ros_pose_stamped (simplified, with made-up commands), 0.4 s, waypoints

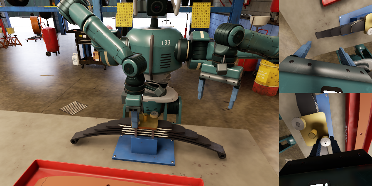R 410 -29 160, 0 0 -100, 100 4 0, 31. L 378 237 253, 0 0 -100, -50 -87 0, 90. Base. Camera 934 64 540, -88 -13 -45, -15 99 0
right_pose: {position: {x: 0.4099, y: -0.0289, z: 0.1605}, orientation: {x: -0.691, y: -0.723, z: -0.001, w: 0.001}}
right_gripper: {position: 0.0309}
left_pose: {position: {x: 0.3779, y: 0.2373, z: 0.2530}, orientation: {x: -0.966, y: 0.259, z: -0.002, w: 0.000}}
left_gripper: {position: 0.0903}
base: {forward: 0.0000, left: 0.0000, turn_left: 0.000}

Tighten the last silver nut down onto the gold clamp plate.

right_pose: {position: {x: 0.4098, y: -0.0296, z: 0.1606}, orientation: {x: -0.421, y: -0.907, z: 0.000, w: 0.001}}
right_gripper: {position: 0.0459}
base: {forward: -0.0001, left: -0.0002, turn_left: 0.000}
